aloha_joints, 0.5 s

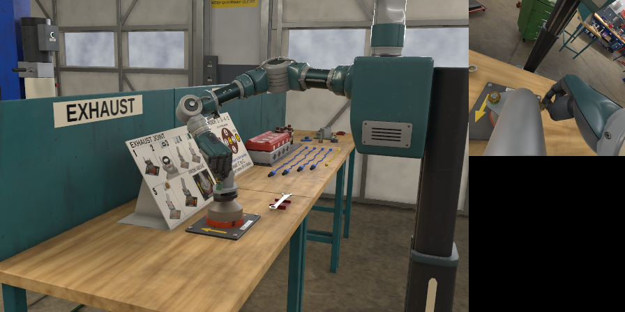R joints 95 20 -114 74 -49 90 63, 492 -44 169, 2 -9 -100, -96 27 -4, 0, tips 11 53 116, 18 53 123, 7 44 67, -10 40 59, -21 39 54. Torso joints 800. Base. Camera -4 1110 491, 36 -91 -20, -93 -37 2
[1.656, 0.345, -1.982, 1.284, -0.861, 1.566, 1.097, 0.00, 0.011, 0.053, 0.116, 0.018, 0.053, 0.123, 0.007, 0.044, 0.067, -0.010, 0.040, 0.059, -0.021, 0.039, 0.054, 0.800, 0.000, 0.000, 0.000]

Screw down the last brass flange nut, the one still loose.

[1.654, 0.342, -1.980, 1.279, -0.862, 1.568, 1.096, 0.00, 0.016, 0.047, 0.121, 0.017, 0.049, 0.122, 0.007, 0.045, 0.063, -0.010, 0.041, 0.056, -0.021, 0.041, 0.051, 0.800, 0.000, 0.000, -0.001]
